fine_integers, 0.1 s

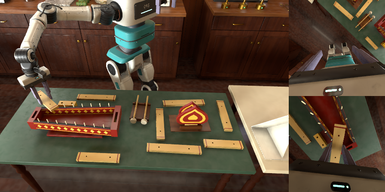R 137 -749 167, 0 0 -100, 4 -100 0, 41. L 305 -5 481, 0 0 -100, 0 -100 0, 128. Base. Camera 1017 -932 871, -51 53 -68, 72 69 0
13749,-74866,16666,-31403,-633,76,4119,30522,-472,48084,31406,22,10,12800,0,0,0

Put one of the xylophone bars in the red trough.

13881,-75294,16566,-31398,737,75,3128,30523,-467,48082,31407,20,12,12800,9,1,1
